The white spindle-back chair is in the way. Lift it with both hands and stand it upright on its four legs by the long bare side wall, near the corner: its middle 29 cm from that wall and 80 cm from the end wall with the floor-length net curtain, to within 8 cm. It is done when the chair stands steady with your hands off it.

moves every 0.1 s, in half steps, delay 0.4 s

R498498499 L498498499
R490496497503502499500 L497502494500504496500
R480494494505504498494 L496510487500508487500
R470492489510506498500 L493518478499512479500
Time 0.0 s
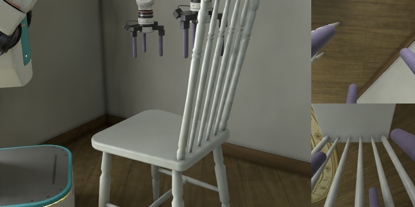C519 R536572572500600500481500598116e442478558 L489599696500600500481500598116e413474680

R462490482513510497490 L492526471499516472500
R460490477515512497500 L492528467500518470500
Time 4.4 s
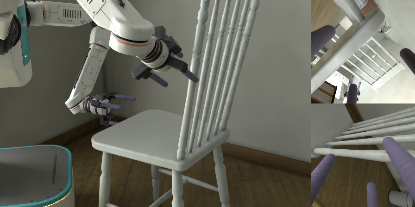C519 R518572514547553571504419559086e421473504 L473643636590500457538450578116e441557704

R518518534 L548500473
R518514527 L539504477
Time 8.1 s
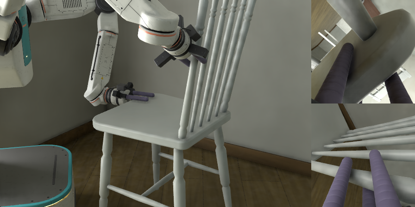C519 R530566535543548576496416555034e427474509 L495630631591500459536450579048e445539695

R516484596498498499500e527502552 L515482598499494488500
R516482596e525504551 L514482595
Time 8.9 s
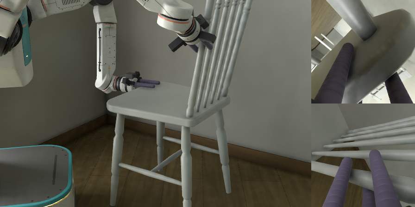C519 R539565579540548578495416555034e435472529 L501629673592500461534450580048e437531710

R515482593500498496500e524522558 L516482596501492485500
R515484593499498497500 L516482596
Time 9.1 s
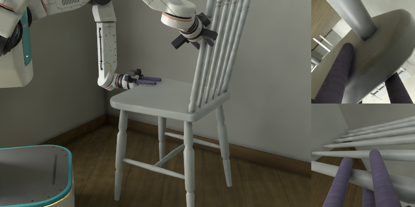C519 R542565590540548578494416554034e437473535 L503629684592500462533450580048e435530713

R515484593498498499500 L514482595
R515486593499498497500 L515482598502494488500
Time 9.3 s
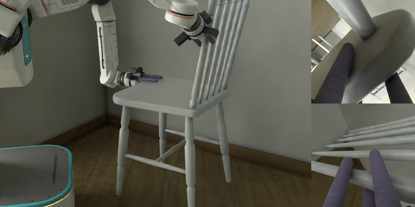C519 R544565601539549578494417555034e439474541 L504629695593501462533451580048e433530716

R516486591e524532562 L516482596503492486500
R516486591500498496500e523536568 L516482596
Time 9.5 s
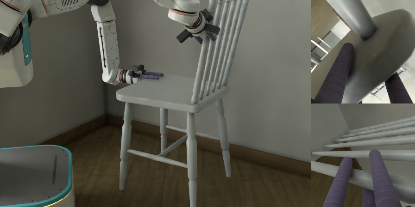C519 R546564613538548579493416554034e441476547 L506629706593500463532450581048e431532718

R515488593499498497500e521542567 L515484598502492488500
R515490593e522548566 L516486596
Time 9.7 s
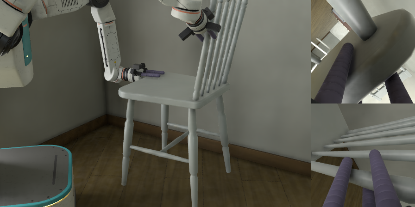C519 R549565624537549579493417555034e443479553 L507629717593500463532451581048e430533720

R516494591499498497500e523554564 L514490595502492488500
R513498588 L513494592
